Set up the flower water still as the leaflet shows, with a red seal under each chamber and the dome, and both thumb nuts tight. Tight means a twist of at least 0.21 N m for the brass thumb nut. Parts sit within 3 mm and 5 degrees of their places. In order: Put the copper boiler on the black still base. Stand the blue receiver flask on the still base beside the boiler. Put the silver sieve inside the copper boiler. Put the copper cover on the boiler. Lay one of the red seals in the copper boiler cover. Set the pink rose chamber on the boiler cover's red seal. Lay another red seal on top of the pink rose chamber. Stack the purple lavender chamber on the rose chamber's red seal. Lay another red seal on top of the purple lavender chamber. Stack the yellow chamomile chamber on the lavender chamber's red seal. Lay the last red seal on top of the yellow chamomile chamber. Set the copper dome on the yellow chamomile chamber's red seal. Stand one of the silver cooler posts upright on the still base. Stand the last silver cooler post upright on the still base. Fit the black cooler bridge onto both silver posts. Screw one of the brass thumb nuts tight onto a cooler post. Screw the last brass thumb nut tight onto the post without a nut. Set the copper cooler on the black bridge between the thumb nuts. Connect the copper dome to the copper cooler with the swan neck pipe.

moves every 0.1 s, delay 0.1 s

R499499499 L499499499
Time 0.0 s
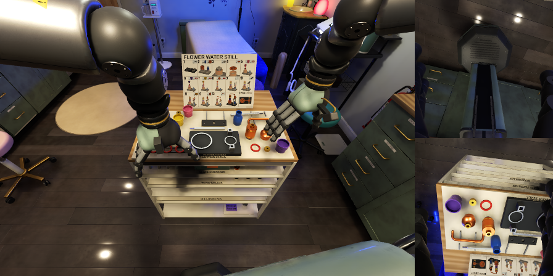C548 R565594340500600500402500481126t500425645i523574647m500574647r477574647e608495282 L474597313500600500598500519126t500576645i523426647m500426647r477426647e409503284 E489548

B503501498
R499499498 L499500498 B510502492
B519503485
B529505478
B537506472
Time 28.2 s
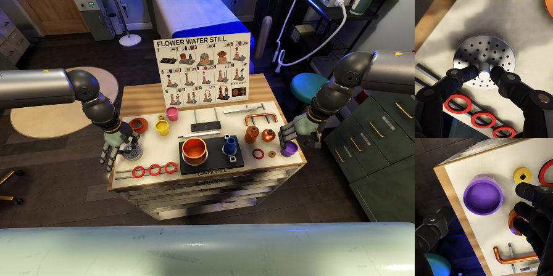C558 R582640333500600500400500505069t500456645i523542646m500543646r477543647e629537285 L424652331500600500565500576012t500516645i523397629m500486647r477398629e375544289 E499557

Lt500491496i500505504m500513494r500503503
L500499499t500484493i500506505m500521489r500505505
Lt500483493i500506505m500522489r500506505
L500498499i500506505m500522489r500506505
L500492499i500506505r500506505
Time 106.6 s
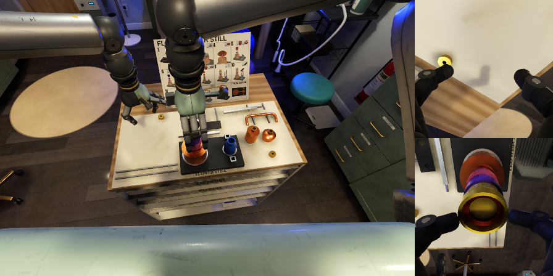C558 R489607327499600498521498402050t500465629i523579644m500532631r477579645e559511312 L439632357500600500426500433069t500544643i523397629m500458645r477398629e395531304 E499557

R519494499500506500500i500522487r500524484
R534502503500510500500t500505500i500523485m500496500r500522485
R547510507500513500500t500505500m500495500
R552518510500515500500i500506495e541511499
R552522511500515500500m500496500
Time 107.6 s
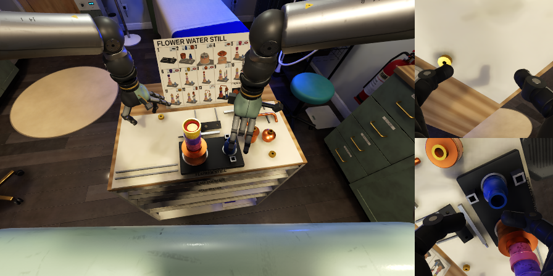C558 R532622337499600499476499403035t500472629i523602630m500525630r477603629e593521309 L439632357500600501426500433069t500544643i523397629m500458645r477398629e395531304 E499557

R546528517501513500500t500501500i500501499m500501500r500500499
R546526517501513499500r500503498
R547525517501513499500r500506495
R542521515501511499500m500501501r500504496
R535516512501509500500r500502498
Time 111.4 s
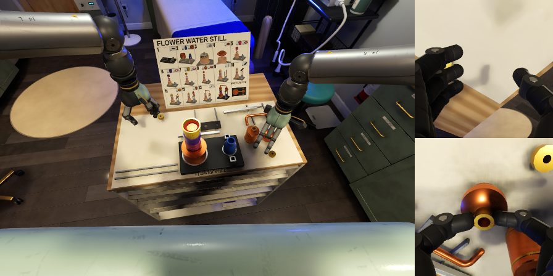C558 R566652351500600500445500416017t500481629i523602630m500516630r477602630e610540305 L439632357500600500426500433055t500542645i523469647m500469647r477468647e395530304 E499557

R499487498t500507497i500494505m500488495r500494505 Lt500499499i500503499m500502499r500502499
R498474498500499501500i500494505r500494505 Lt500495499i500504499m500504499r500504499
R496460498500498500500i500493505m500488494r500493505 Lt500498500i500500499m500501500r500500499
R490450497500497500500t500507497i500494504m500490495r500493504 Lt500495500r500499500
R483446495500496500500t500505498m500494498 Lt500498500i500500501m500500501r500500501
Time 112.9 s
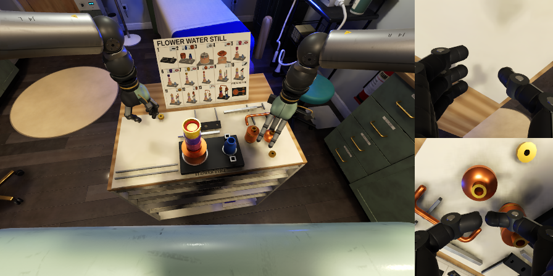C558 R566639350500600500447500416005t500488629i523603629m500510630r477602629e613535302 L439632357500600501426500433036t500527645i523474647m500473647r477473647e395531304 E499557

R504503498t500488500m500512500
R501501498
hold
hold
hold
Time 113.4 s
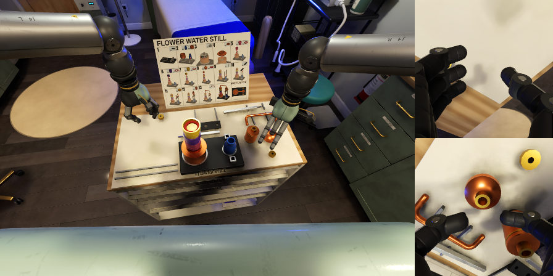C558 R568641350501600500445501416033t500474629i523603629m500525630r477602629e613536301 L439632357500600501426500433039t500529645i523473647m500472646r477472647e395530304 E499557

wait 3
R499498499
R498498499e497497502
R498498498e497498502
Re497499502
hold
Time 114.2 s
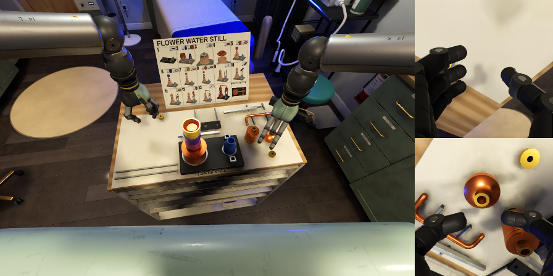C558 R567640349501600500445500416035t500473629i523603629m500525630r477602629e613535301 L439632357500600500426500433039t500529645i523473647m500472646r477472647e395530304 E499557

hold
R500507500
R501515500
R501519500500499501500
R501519500t500504500m500498500
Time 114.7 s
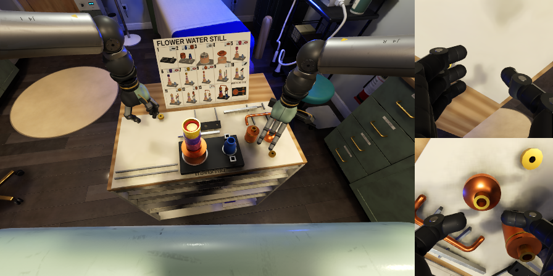C558 R567644350501600500445500416035t500473629i523603629m500525630r477602629e612536302 L439631357500600501426500433039t500529645i523473647m500472646r477472647e395530304 E499557

R501516499t500507500m500495500
R499511498
R499506498t500504500m500495500
R500503499t500502500m500495500
Rt500502500m500495500
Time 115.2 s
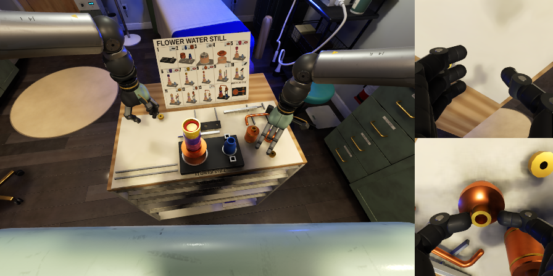C558 R567651350500600500446500416024t500479629i523603629m500520630r477602629e612541303 L439631357500600501426500433039t500529645i523473647m500472646r477472647e395530304 E499557

Rt500502500m500495500
Rt500503500m500495500
Rt500499499m500495500
Rt500500499m500499499
Rt500503498i500498501m500496497r500499501
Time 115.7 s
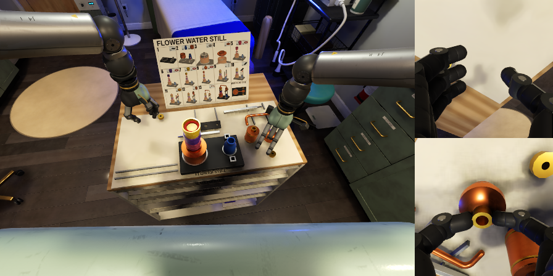C558 R568652350500600500446500416017t500480629i523603629m500515631r477602629e612541303 L439631357500600501426500433039t500529645i523473647m500472646r477472647e395530304 E499557

Rt500506497i500495504m500492495r500496504
R500498499t500508496i500494505m500489494r500493506
R500492499i500494505m500490495r500493506
R498485498t500508497i500494505m500489495r500493505
R494477490500497500500i500494505r500493505
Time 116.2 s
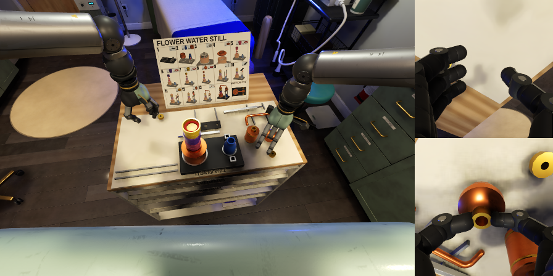C558 R568650350500600500446500416014t500481628i523596634m500513629r477596635e612540303 L439632357500600500426500433039t500529645i523473647m500472646r477472647e395530304 E499557

R488469481500494500500i500493505e502482495
R481460473500492499500i500493504m500488494r500493504e501476494
R475455469500491499500e500476494
R469454469500489500500i500495503r500494503e494475497
R464456472499488500500i500493504r500494503
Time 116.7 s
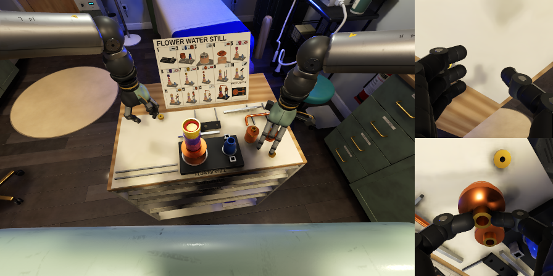C558 R560633340500600501456501410014t500482629i523587640m500514630r477587641e614530299 L439632357500600500426500433039t500529645i523473647m500472646r477472647e395531304 E499557

R460457475499487500500i500493504r500494503
R457458478499486500500i500496502r500494503e471464505
R454459482499486500500e464461505
R450460486499486500500i500498500r500497501e460467507
R446464490500486500500e457475510
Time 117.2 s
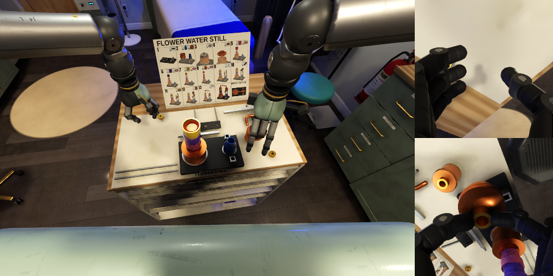C558 R536608327500600500481501402014t500482629i523581644m500514630r477579645e598510301 L439632357500600500426500433039t500529645i523473647m500472646r477472647e395530304 E499557

R444468493500486500500i500497501e453479510
R443471497499486500500e450482509
R442473501499486501500e448484506
R443479504500487501500e447488505
R447485504501488501500e448493503
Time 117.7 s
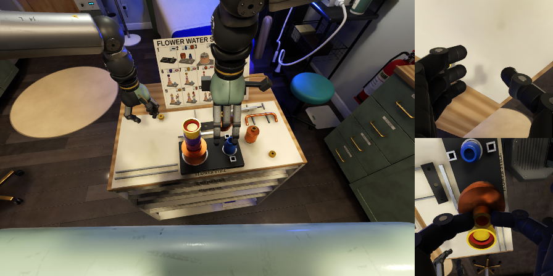C558 R508594325501600500505500400014t500482629i523578645m500513630r477577645e577501304 L439632357500600500426500433039t500529645i523473647m500472646r477472647e395531304 E499557

R457495504500491500500e457499503
R469505503500493500500e467504504
R484511501
R496513499501499501500
R502508499
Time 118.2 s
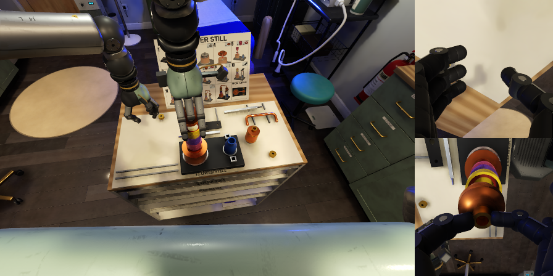C558 R487594327501600500520500402014t500482629i523577645m500513630r477577645e557501307 L439632357500600500426500433039t500529645i523473647m500472646r477472647e396531304 E499557

hold
R501499499
hold
hold
R503501498498500500500
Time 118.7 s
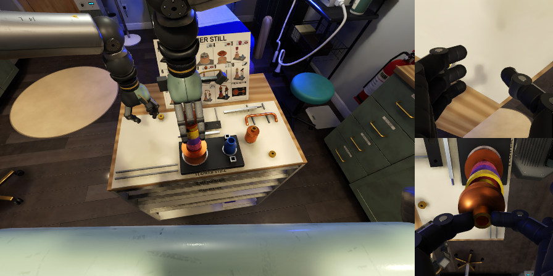C558 R487595327500600500520500402014t500482629i523577645m500513630r477577645e557502307 L439632357500600501426500433039t500529645i523473647m500472646r477472647e395531304 E499557

R504502497496500500500
R504503497497500500500
R502503498
R501504498
R501504498
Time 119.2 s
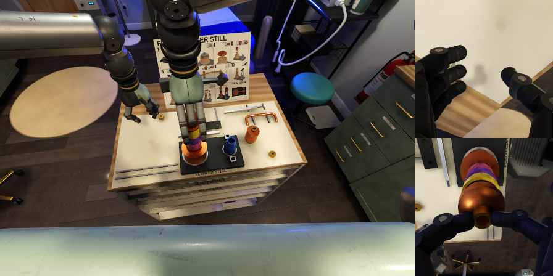C558 R488597327501600496521496402014t500482629i523577645m500513630r477577645e557503308 L439632357500600500426500433039t500529645i523473647m500472646r477472647e395531304 E499557

R501504499
R501504499
hold
hold
hold
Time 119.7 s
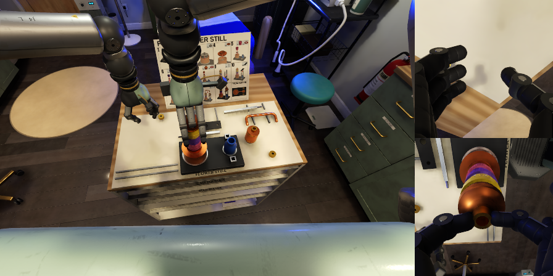C558 R488599327501600496521496402014t500482629i523577645m500513630r477577645e557504309 L439632357500600500426500433039t500529645i523473647m500472646r477472647e395531304 E499557

hold
hold
R502500499
R503500499
Rm500487492
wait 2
Rt500503499m500493497 L504500499500503500500t500496500i500504500m500503500r500503500
Rt500500501m500499500 L507500499500508500500t500495500i500506500m500507500r500507500
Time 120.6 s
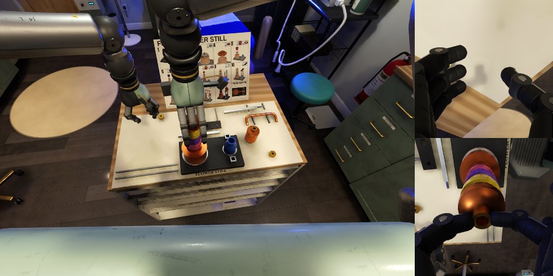C558 R488599327501600497521496402014t500482628i523577645m500513630r477577645e557504309 L439632357500600501426500433039t500529645i523473647m500472646r477472647e395531304 E499557

Rt500499500m500501500 L513502498500516500500t500495500m500510500r500510500
R502498499 L518504498500522500500t500495500i500506500m500505500r500505500
R501492499t500499500m500501500 L520505498500526501500t500495500i500505500m500505500r500505500
R502485498t500499500 L520505498500528501500t500499500i500501500m500501500r500501500
R506485497t500495499i500502499m500505499r500502499 L520504497500528500500t500496498i500502499m500503499r500503499e517497508
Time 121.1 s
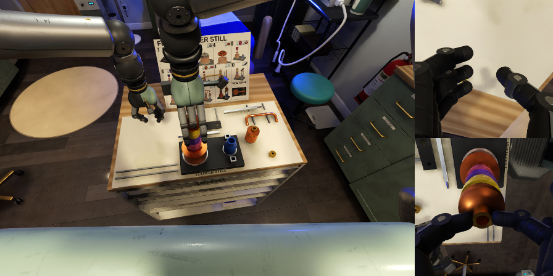C558 R488597327501600497521497402017t500480629i523577645m500515631r477577645e558503308 L447634356499600500406500465024t500522645i523481647m500481647r477481647e402530308 E499557

R513489497t500492500i500512494m500509500r500512494 L520504497500528500500t500498500i500502500m500501500r500501500e517495507
R528494497t500494500i500517491r500517491 L519504497500528500500t500497500i500502500r500501500
R543497496t500497500i500516490 L518504498500528500500t500494498i500504499m500503499r500503499
R554501495501500500500i500513491r500513491e548499492 L518504498500528500500t500489496i500506498m500506498r500506498
R558505495i500510492r500510492e551501489 L518503498500528500500t500499500i500501500m500500501r500500501
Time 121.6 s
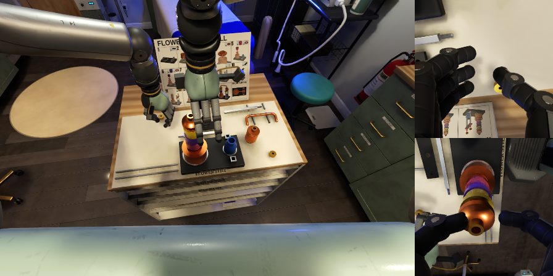C558 R500593326500600497521497402032t500474629i523592638m500523630r477592638e569501306 L456637356500600500401500513019t500519644i523483647m500482646r477482646e409529311 E499557

R559509497501500500500e551506488 L518503497500528500500t500503502i500498501m500498501r500498501
R558512500501500500500e550509487 L517503497500528500500e512506506
R558512502501500500500i500502498r500502498e547510484 L517504497500528500500
R556508503 L517505498500528500500
R555506504501500499500r500501499 L517504498500528500500
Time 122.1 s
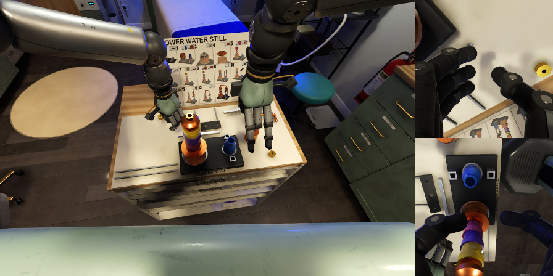C558 R534599326499600499521499402033t500474628i523602630m500524631r477602630e602505296 L466639355500600500425500566018t500518645i523483647m500483647r477482647e417529314 E499557

R552505504 L518504497500528500500
R542504503 L519504497500528500500e514506505
R532504502 L518504498500527499500e513508505
R519502501 L516505498500524499500e515504504
R509500500 L512504498500520500500e515502503
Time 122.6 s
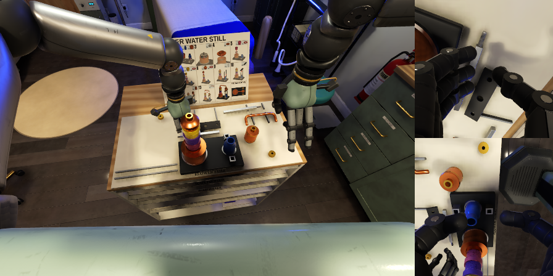C558 R556602328500600500521500402033t500474628i523602629m500524631r477602629e615510288 L475642354500600500463500593019t500519645i523483647m500482647r477482647e423530316 E499557

R503499499 L508502498501514500500
L505501498501508500500
L502500498500503500500
hold
hold
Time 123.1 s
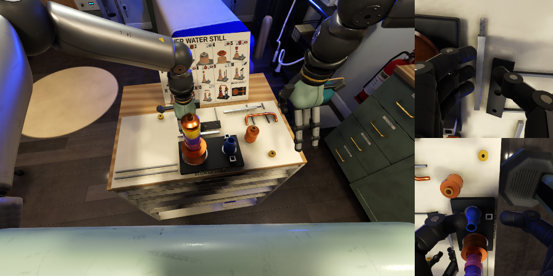C558 R559602328500600500521500402033t500474628i523602629m500524631r477602629e617511287 L480643354500600500486500599019t500519645i523483647m500482647r477482647e428530317 E499557

hold
R498499499
R497499499 L497499498
R497499499
hold
hold
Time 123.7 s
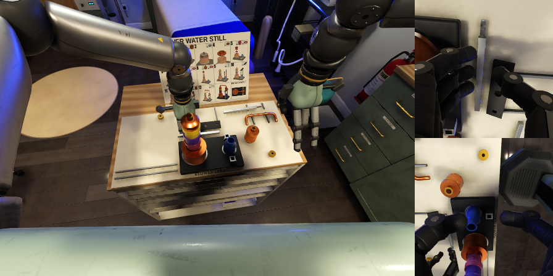C558 R558602328500600500521500402033t500474628i523602629m500524631r477602629e616510287 L479643354500600500485500599019t500519645i523483647m500482647r477482647e428530317 E499557

hold
L499508498
L499517497
L500523496
L500523496
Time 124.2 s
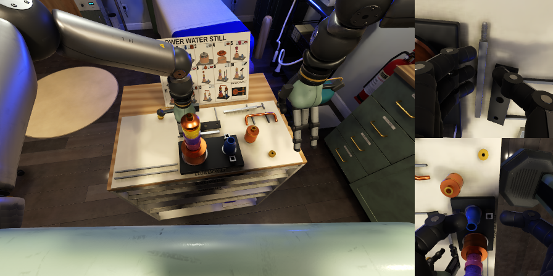C558 R558602328500600500521500402033t500474628i523602629m500524631r477602629e616510287 L479648353500600500485500599019t500519645i523483647m500482647r477482647e428533317 E499557

L500520497e498520503
L500514499e497518502
L499508500
L498504501
L498505501
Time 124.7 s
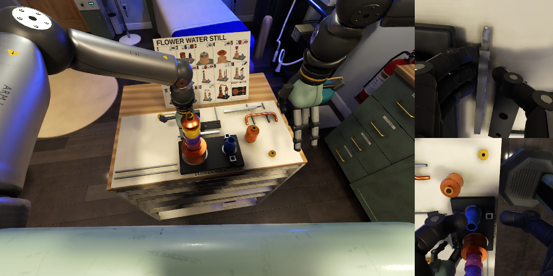C558 R558601328500600500521500402033t500474628i523602629m500524631r477602629e616510287 L480656353500600500485500599018t500519645i523483647m500483646r477483646e429541319 E499557

L499506500i500499500
L499506501
L498507502
L498507501501500500500
L499507499t500498500i500502500m500502500r500502500
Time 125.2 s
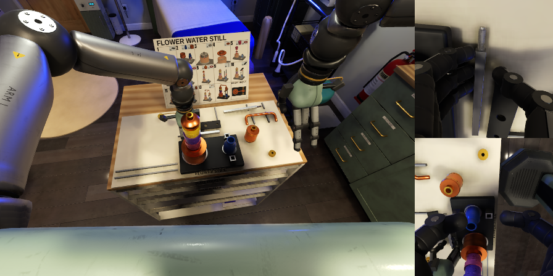C558 R558601329500600500521500402033t500474628i523602629m500524631r477602629e616510288 L479656355500600499486501599020t500519645i523481647m500481647r477481647e429542320 E499557

Lt500495500i500505500m500505500r500505500
hold
Lt500495500i500506500m500505500r500505500
Lt500495500i500506500m500506500r500506500
Lt500495500i500507500m500506500r500506500
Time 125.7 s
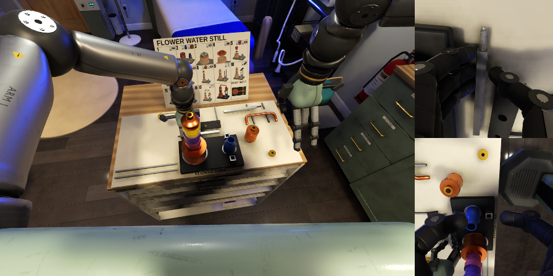C558 R558601329500600500521500402033t500474628i523602629m500524631r477602629e616510288 L480656354500600498486502599013t500514645i523483647m500483647r477483647e429542320 E499557

Lt500495500i500507499m500506499r500506499
Lt500499500i500508499m500500499r500501499
Li500509498r500501499
Lt500500499
L498504499t500498499i500502499m500501500
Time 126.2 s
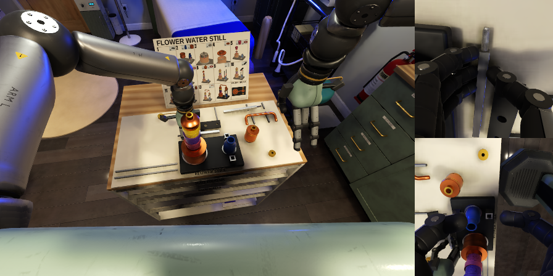C558 R558601329500600500521500402033t500474628i523602629m500524631r477602629e616510287 L479657355500600499486501599009t500513646i523487647m500486646r477486647e430542319 E499557

L499496498t500488495i500504498m500505499r500505498
L499486498t500480490i500509496m500509497r500510496
L499472500t500474486i500513495m500513495r500514495
L499460503i500513495
L500451507
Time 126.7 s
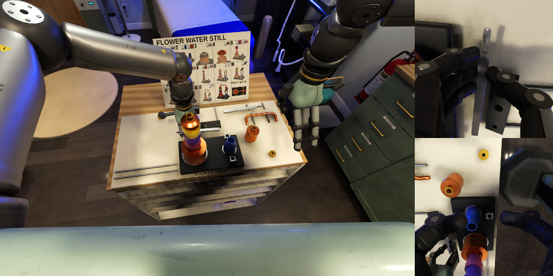C558 R558601328500600500521500402033t500474628i523602629m500524631r477602629e616510287 L479649354500600500486500599006t500510645i523487647m500486647r477486647e428538318 E499557

L500447510r500514494
L499446511t500477488
L497446511e504469492
L498446512e507470492
L500449512e511474492
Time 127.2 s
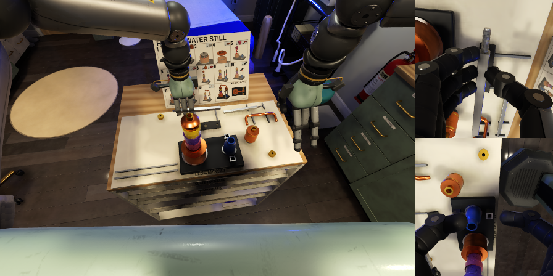C558 R558602328500600500521500402033t500474628i523602629m500524631r477602629e616511287 L479621361500600500485500599006t500510645i523487647m500486647r477486647e427523314 E499557

L500451512
L499455511
L500467508
L500481504
L499492501
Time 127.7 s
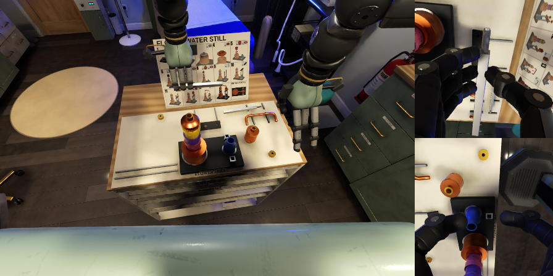C558 R558602328500600500521500402033t500474628i523602629m500524631r477602629e616510287 L479599367500600500486500599006t500510645i523487647m500486647r477486647e432510310 E499557

hold
hold
hold
B499498501
B496490505
B491479511
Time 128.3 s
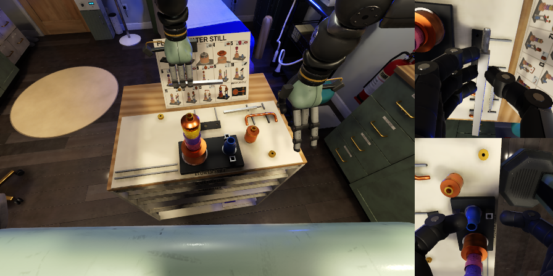C558 R558602328500600500521500402033t500474628i523602629m500524631r477602629e616510287 L480598367500600500486500599006t500510645i523487647m500486647r477486647e433510310 E499557

B486469518
B482460522
B479452526
B476445529
B475442532
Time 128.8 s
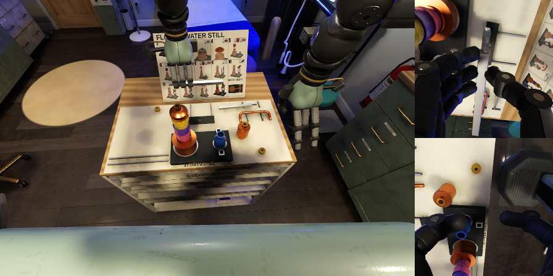C558 R558602328500600500521500402033t500474628i523602629m500524631r477602629e617510287 L480598367500600500486500599006t500510645i523487647m500486647r477486647e433510310 E499557

B475441532
B475441532
B475443531
B477447529
B480453526
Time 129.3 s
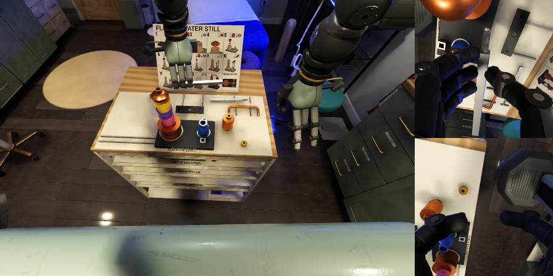C558 R558602329500600500521500402033t500474628i523602629m500524631r477602629e613511287 L479598367500600500486500599006t500510645i523487647m500486647r477486647e430510312 E499557

B483461522
R497499500500500500500 B487470516
B491481511
B496491505
Lt500478488m500514494r500515494
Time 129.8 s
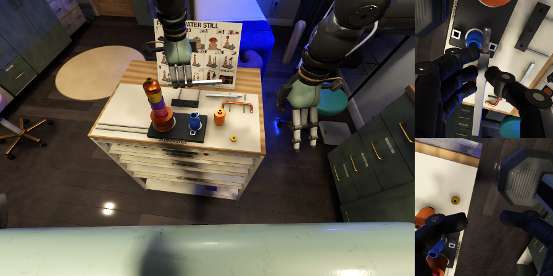C558 R557602329500600500521500402033t500474628i523602629m500524631r477602629e614510288 L478598367500600500485500599006t500510645i523487647m500486647r477486647e431510311 E499557

hold
R499499499
hold
hold
hold
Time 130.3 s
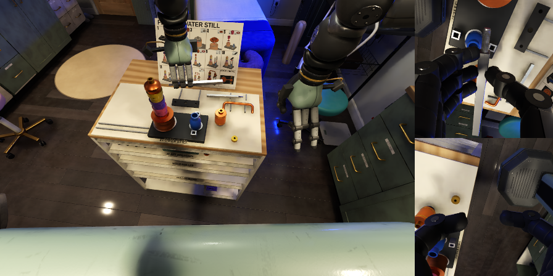C558 R558602328500600500521500402033t500474628i523602629m500524631r477602629e616511287 L480598367500600500486500599006t500510645i523487647m500486646r477486647e433510309 E499557

hold
hold
E501499
E512489
E531472
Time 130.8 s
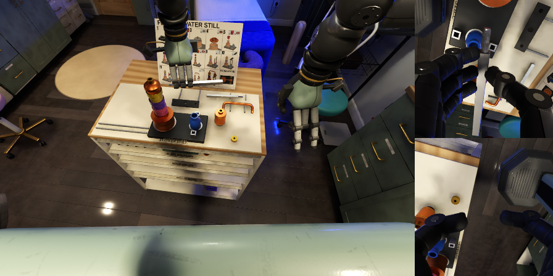C557 R559602328500600500520500402033t500474628i523602629m500524631r477602629e617511285 L481599367500600500487500599006t500510645i523487647m500486646r477486647e434510310 E500557

E547459
E546460
hold
hold
hold
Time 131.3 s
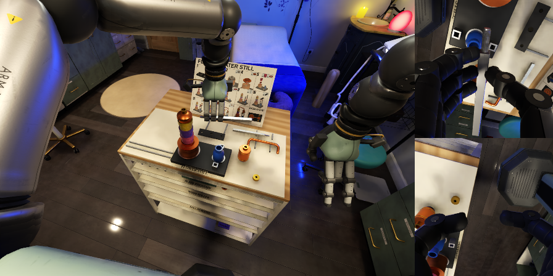C548 R576605313500600500501500400033t500474628i523602629m500524631r477602629e625514261 L507602366500600500505500600006t500510645i523487647m500486646r477486647e449513319 E510547

hold
hold
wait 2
L499499500502503499500
L499499501506506499500
L499501502511512498500
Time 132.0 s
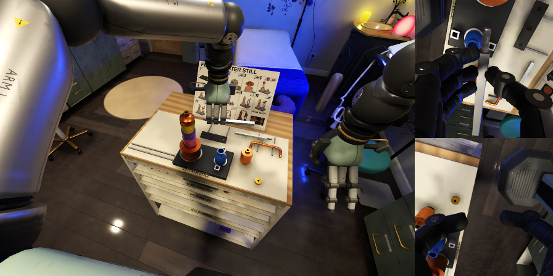C547 R577606312500600500500500400033t500474628i523602629m500524631r477602629e625514259 L508602366500600502509498600006t500510645i523487647m500486646r477486647e450513319 E511547

L499502505515517497500
L500503507518520498500
L502504509519521499500
L503505509520521501500
L503505509521520502500
